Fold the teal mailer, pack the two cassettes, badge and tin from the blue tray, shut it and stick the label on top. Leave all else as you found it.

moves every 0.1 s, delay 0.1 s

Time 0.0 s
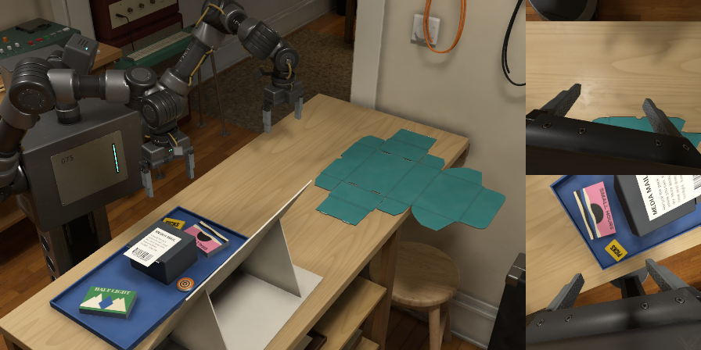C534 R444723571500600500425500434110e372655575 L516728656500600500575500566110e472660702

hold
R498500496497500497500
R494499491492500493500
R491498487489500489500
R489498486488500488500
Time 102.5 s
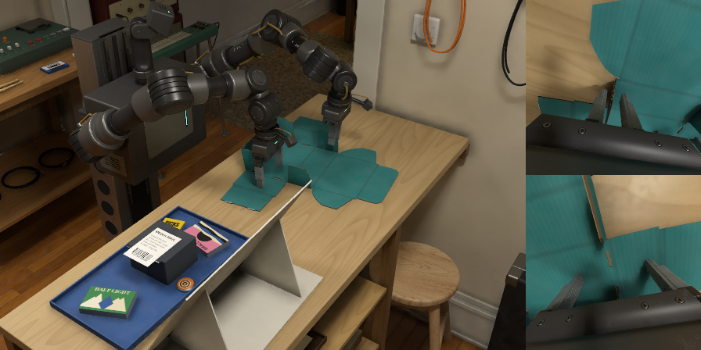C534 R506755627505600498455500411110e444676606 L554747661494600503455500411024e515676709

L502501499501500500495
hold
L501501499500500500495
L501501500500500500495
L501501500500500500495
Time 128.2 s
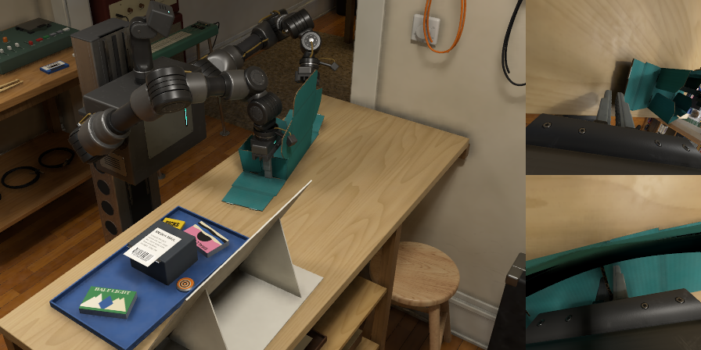C534 R505755627505600498460500408002e443675606 L537750719494582443467444424004e516712813

L499508494506500498500
L499508494505500498500
L499506492504500498500
L499504491
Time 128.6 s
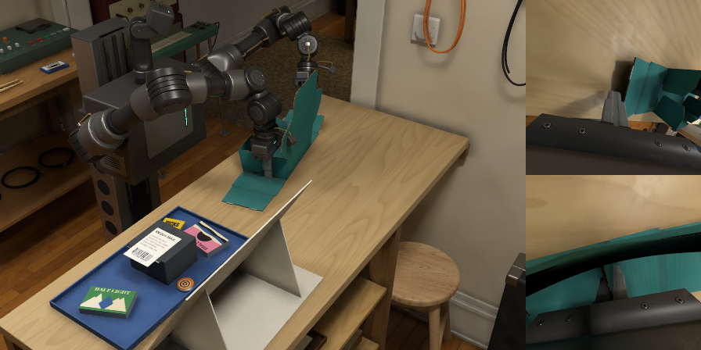C534 R505755627505600498460500408002e443675606 L536752717497586448466451420000e518708810

L499502492
L499499493
L499496494499500501500
L498493492498500502500
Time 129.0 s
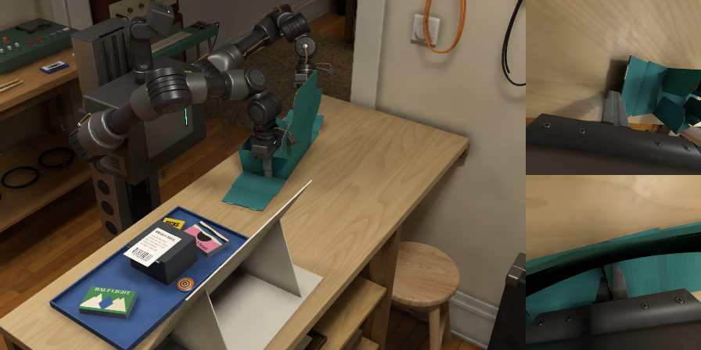C534 R505755627505600498460500408002e443675606 L535752714497586449466451420000e519706808

L498489490496500502500
L497486488495500502500
L497484487495501502500
L497483486496501502500
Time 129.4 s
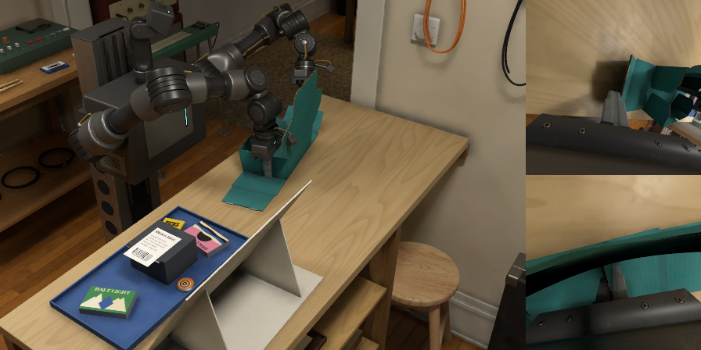C534 R505755627505600498460500408002e443675606 L533746711495583444467446423000e519705808

L496483485497500501500
L497487488498500501500
L499494493
hold
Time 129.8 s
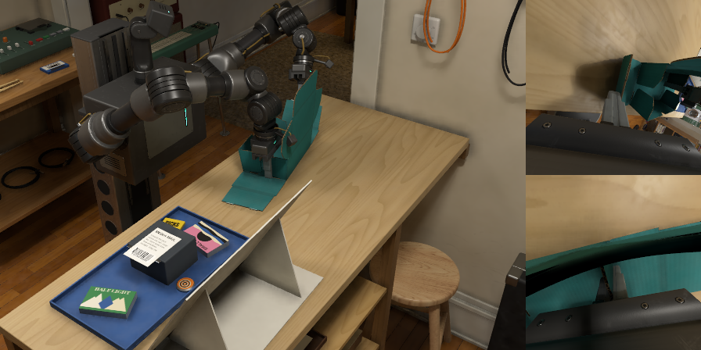C534 R505755627505600498460500408002e443675606 L532740706494581442467443425000e519702806

hold
L501507497494500503500
L501514495488500505500
L500518495487500505500
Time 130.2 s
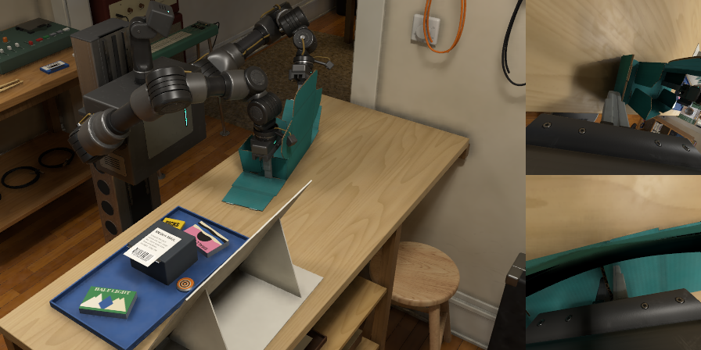C534 R505755627505600498460500408002e443675606 L531743705491576436470436429000e519707809

L499517494491500503500
L498515492495500502500
L499512492
L500504494
